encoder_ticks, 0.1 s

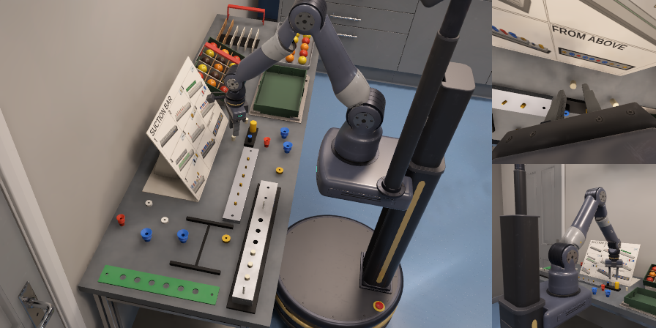R joints 4 43 94 0 42 -34, 492 -34 54, 0 -1 -100, 50 -86 1, 34. Torso joints 554. Base. Camera 227 1280 1213, 11 -70 -71, -98 -20 5
2099,2538,3122,2044,2530,1657,34,554,0,0,2048

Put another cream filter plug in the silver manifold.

2100,2556,3127,2053,2502,1642,34,554,0,0,2048
